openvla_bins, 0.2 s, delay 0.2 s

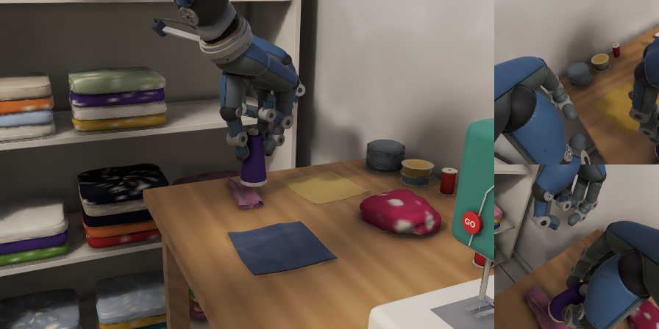R 14 -41 995, 0 93 36, 72 -25 65, 31, tips 27 43 198, 41 100 200, 11 100 200, -19 68 90. L 46 -108 1141, 8 99 12, -98 10 -19, 15, tips 29 -47 176, 31 -104 178, 10 -70 120, -18 -64 107. Camera 1157, 0 -94 -33

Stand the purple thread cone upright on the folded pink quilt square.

122 133 129 128 128 128 27 128 128 128 128 128 128 128 128 128 128 128 128 128 128 128 128 128 128 25 128 128 128 128 128 128 128 128 128 128 128 128
